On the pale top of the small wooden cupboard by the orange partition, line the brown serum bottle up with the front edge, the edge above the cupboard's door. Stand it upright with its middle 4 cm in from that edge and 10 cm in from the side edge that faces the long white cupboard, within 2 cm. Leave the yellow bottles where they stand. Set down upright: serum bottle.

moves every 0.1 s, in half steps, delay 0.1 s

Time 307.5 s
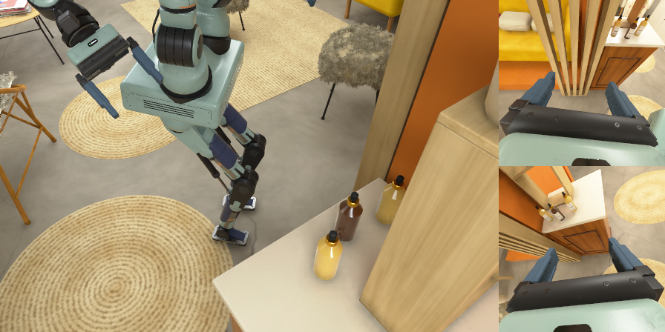C545 R446601396563561453427526436094e456535474 L553608518541552425410509457094e470542593

hold
R510504499
R524512493497498500500
R552524485496496501500
R578536476493492501500
R603546471490488501500
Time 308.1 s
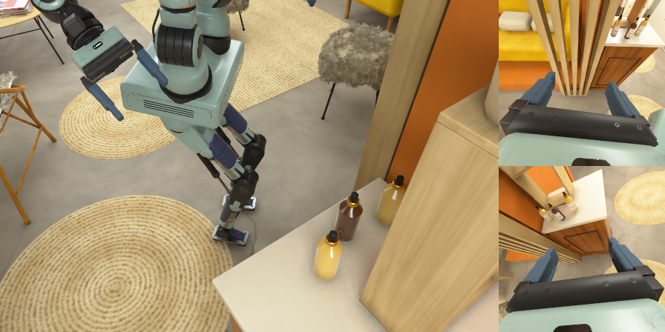C545 R450603395564561453428526436094e456535475 L553608518541552425410509457094e470542593

R619554467489486503500
R627558464487484504500
R632560465486484506497
R633560464483484506500
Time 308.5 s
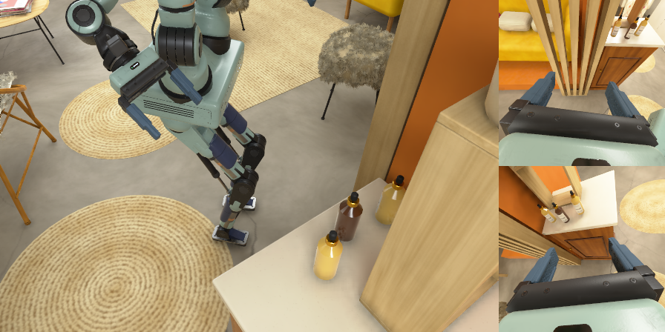C545 R467610390566559454432521429094e455535474 L553608518541552425410509457094e470542593

R633560464483482506496e497506438
R633562464484482507500e505508425
R632562462487484507497
R633562461487486507500
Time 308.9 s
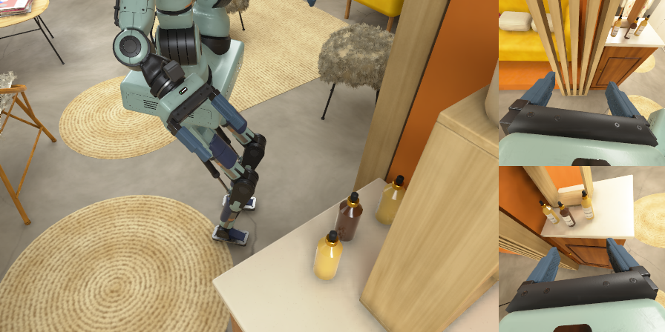C545 R485619385568558455438513422087e454536465 L553608518541552425410509457094e470542593

R633562461489486506500
R633562464489486506500
R632562462491488506500
R625560464493490504500
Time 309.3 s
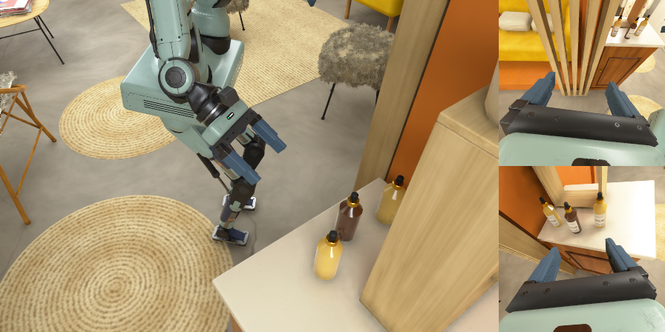C545 R509630378570557458446505416084e457539450 L553608518541552425410509457094e470542593

R615556465494494503500
R595546471496496501500
R574536475
R548524483
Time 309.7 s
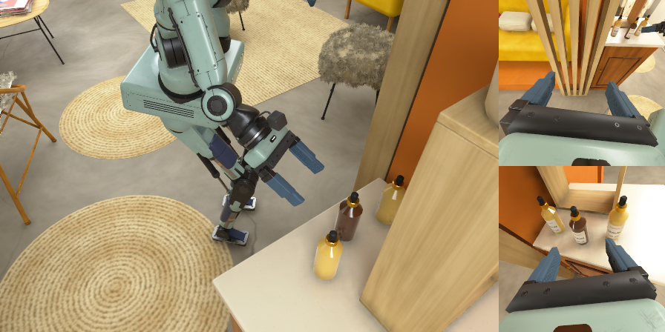C545 R528639372571558459450501414084e462546436 L553608518541552425410509457094e470542593

R527512490499500501500
hold
hold
hold
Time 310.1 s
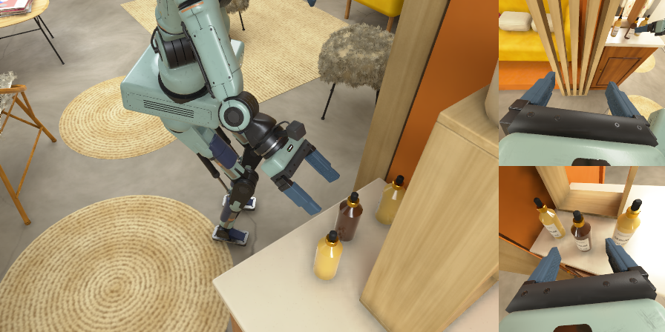C545 R534642370571558459450500414084e465549432 L553608518541552425410509457094e470542593

R503502497
R514512492
R528524483
R544536473
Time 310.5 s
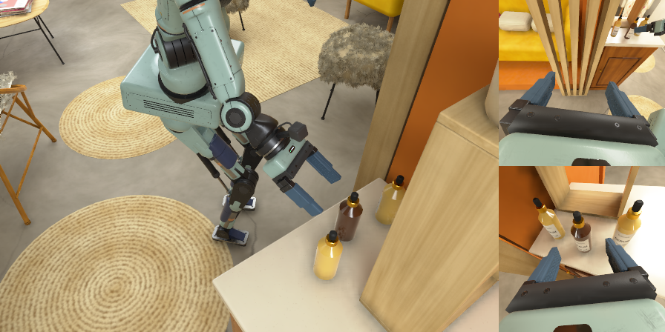C545 R534642370571558459450500414084e465550432 L553608518541552425410509457094e470542593

R554544466
R555546465
R552544468
R544538473
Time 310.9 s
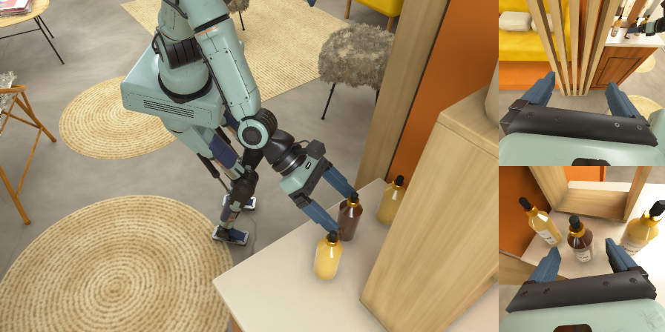C545 R543649364571558459450500414084e470556425 L553608518541552425410509457094e470542593

R537530478
R527524482
R521516487
R513510493
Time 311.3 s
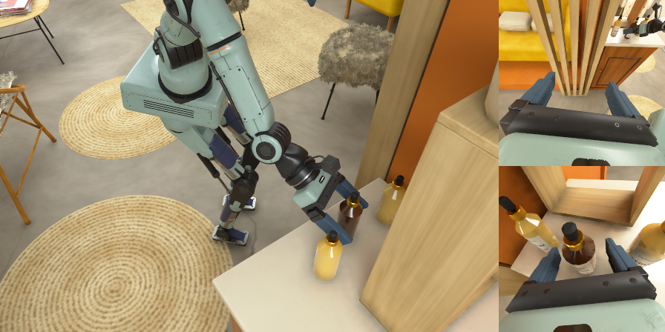C545 R549654361571558459450500414084e474562420 L553608518541552425410509457094e470542593

hold
hold
R500500500500500500460
R500500500500500500460
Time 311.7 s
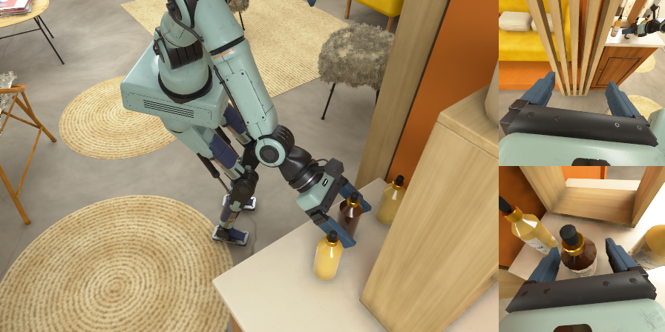C545 R550655360571558459450500414084e475563419 L553608518541552425410509457094e470542593

R500500500500500500460
R500500500500500500460
R500500500500500500490
R500500500500500500490
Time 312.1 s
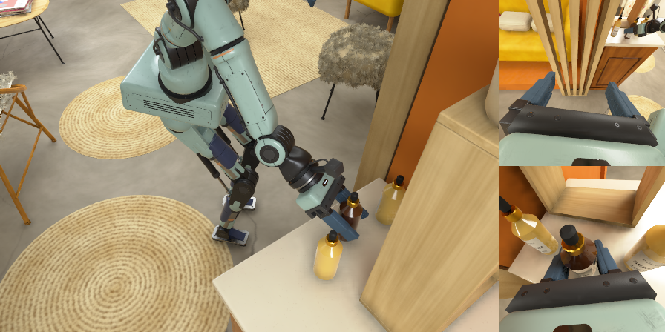C545 R550655360571558459450500414047e475563419 L553608518541552425410509457094e470542593

R500498500500500500490
R500490500
R500478500
R499464501
R494458503
R490462504
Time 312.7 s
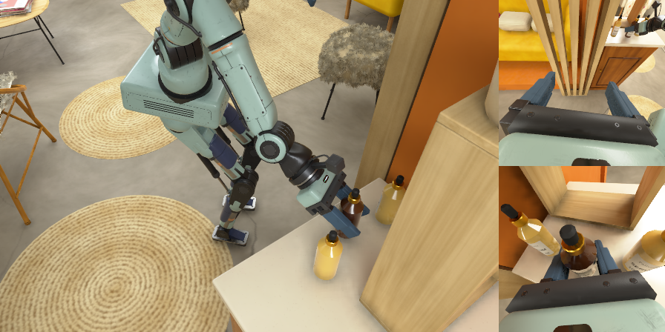C545 R550652360571558459450500414047e474562420 L553608518541552425410509457094e470542593

R491470506
R494482506
hold
hold
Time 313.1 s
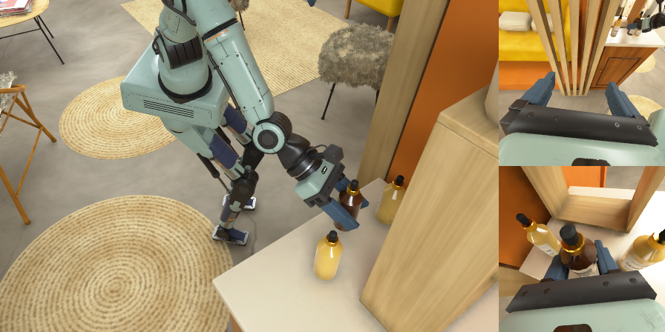C545 R549647361571558459450500414047e472559422 L553608518541552425410509457094e470542593

hold
R482500501500502500500
R463498503500504500500
R434498498500510500500
R412496491500516500500
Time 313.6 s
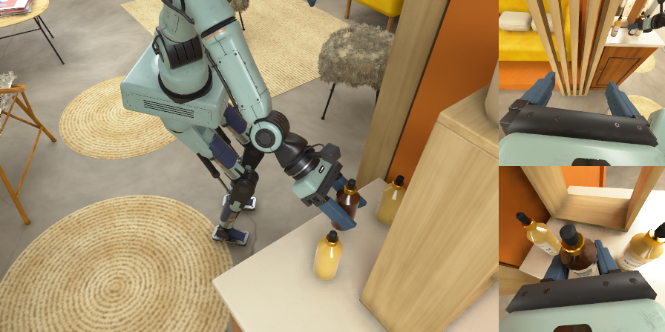C545 R546647361570558458449500414047e471558423 L553608518541552425410509457094e470542593

R393498477500522500500
R384498460500526500500
R384502443500528500500
R394504433500528500500e476500493
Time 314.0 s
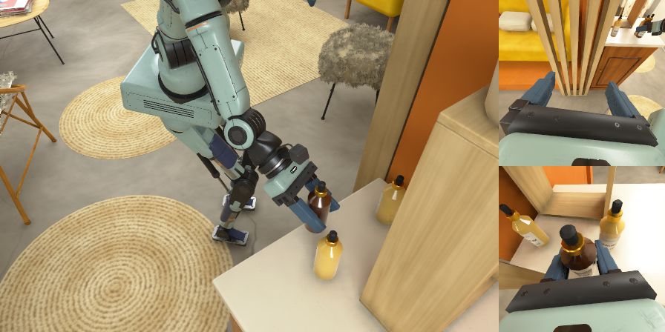C545 R531647358566558451440500420047e467554426 L553608518541552425410509457094e470542593

R406508430500524500500
R420514433500522500500
R432522443500516500500
R445526450500512500500
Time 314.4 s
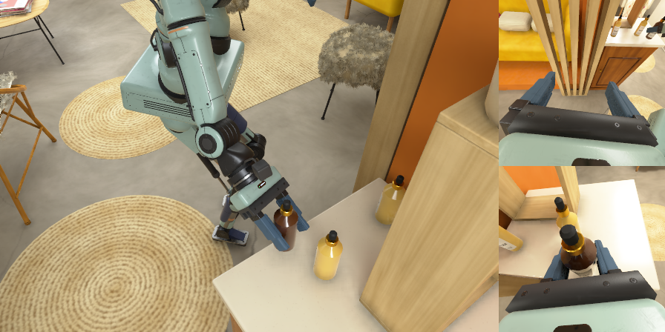C545 R515648348558558443430500429047e464555424 L553608518541552425410509457094e470542593

R458530463
R469530472
R480528483
R489522491
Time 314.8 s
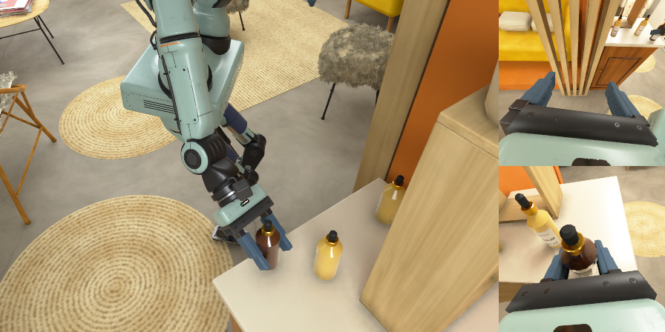C545 R508652341555558440426500432047e463559420 L553608518541552425410509457094e470542593

hold
R499506499
hold
hold
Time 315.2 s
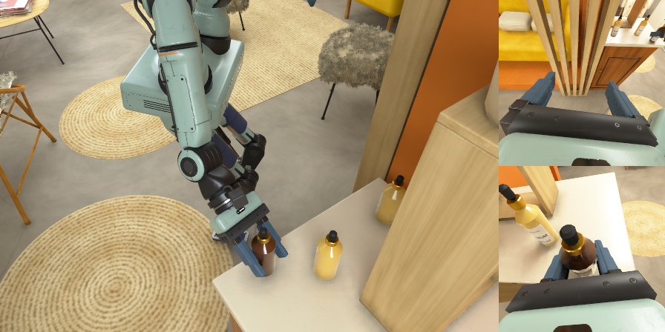C545 R506655340555558440426500432047e463560418 L553608518541552425410509457094e470542593

R500502500500500500540
R500502500500500500540
R500500500500500500526
R500500500
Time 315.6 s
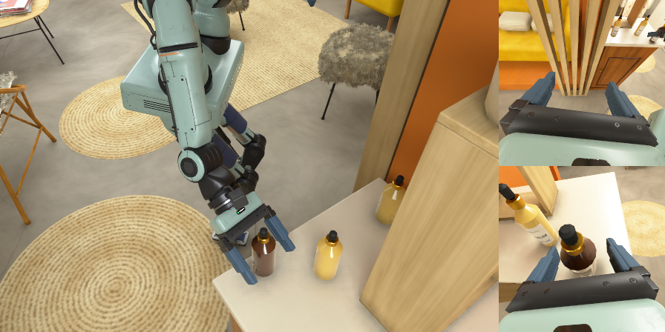C545 R506655340555558440426500432087e464561418 L553608518541552425410509457094e470542593

hold
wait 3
R499498501
R493492507
R484482515
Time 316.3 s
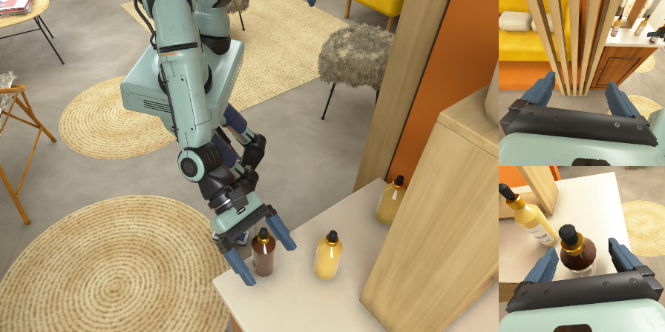C545 R506655340555558440426500432094e464561418 L553608518541552425410509457094e470542593

R476468527
R466454537
R459444546
R455438551
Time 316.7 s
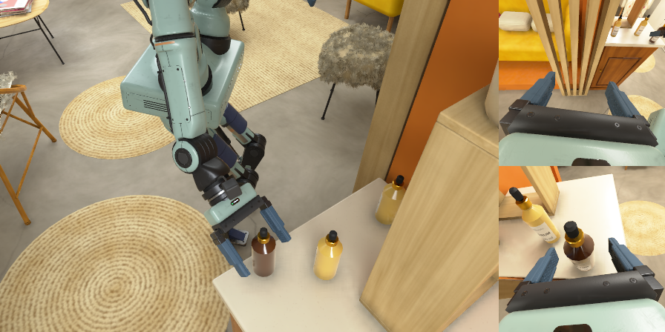C545 R503651343555558440426500433094e462556422 L553608518541552425410509457094e470542593

R455438551
R459444546
R464454538
R474466528
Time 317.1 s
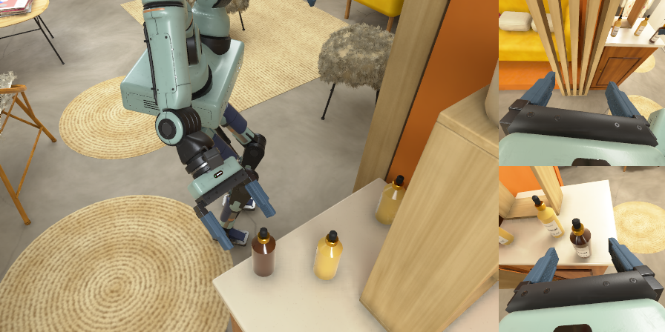C545 R497642350555558440426500433094e459548432 L553608518541552425410509457094e470542593

R484480518
hold
hold
hold
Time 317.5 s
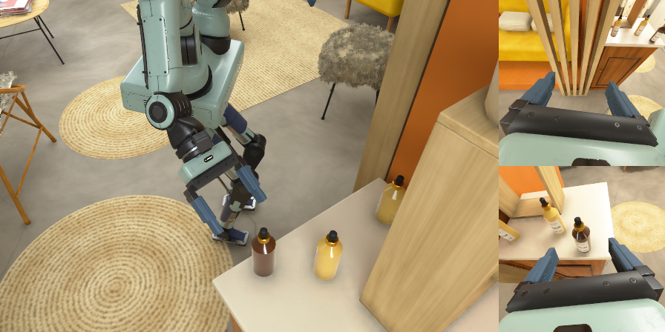C545 R493637355555558440426500433094e458545438 L553608518541552425410509457094e470542593

hold
hold
hold
hold
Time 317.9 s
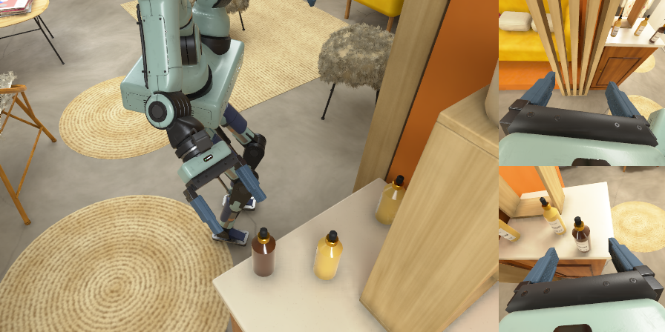C545 R493637355555558440426500433094e458545438 L553608518541552425410509457094e470542593

hold
hold
hold
hold
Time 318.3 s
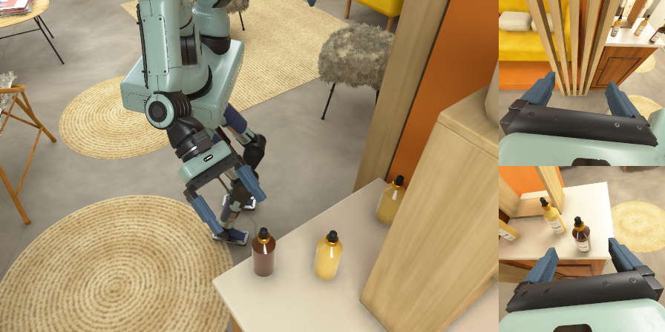C545 R493637355555558440426500432094e458545438 L553608518541552425410509457094e470542593

done
